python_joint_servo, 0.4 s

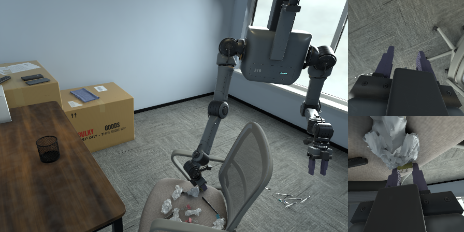R joints 21 -3 38 29 22 -74 -2, 325 -270 489, -34 38 -86, -75 -66 0, 28. L joints -19 10 -8 122 13 -83 12, 385 262 771, 34 8 -94, 22 -98 0, 49. Torso joints 406. Base. Camera 1423 -297 1514, -87 -14 -46, -19 98 6
right.servo_j([0.366, -0.044, 0.658, 0.513, 0.382, -1.285, -0.043])
right.gripper.move(0.028)
left.servo_j([-0.330, 0.176, -0.139, 2.130, 0.226, -1.451, 0.204])
left.gripper.move(0.049)
torso.move(0.406)
base.move(0.000, 0.000, 0.000)

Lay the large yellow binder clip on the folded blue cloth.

right.servo_j([0.328, -0.041, 0.618, 0.566, 0.246, -1.322, 0.096])
right.gripper.move(0.000)
left.servo_j([-0.329, 0.177, -0.140, 2.132, 0.226, -1.453, 0.205])
